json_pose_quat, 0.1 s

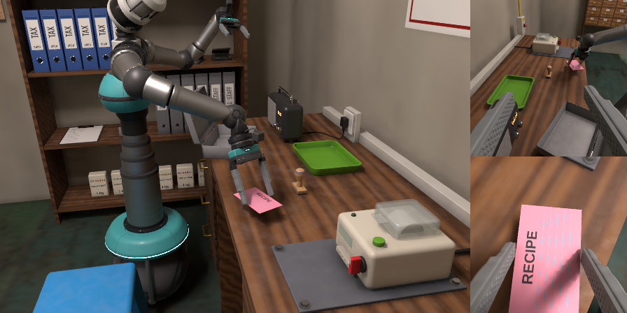R 364 -626 57, 19 -46 -87, -92 -38 0, 76. L 447 116 405, 13 -95 -29, -98 -17 13, 80. Camera 149 -1579 588, 15 91 -39, 99 -17 -2
{"right": {"position": [0.364, -0.626, 0.057], "rotation": [0.144, 0.803, -0.537, 0.216], "gripper": 0.076}, "left": {"position": [0.447, 0.116, 0.405], "rotation": [0.424, 0.638, -0.485, 0.421], "gripper": 0.080}}

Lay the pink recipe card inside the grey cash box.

{"right": {"position": [0.365, -0.626, 0.060], "gripper": 0.073}}
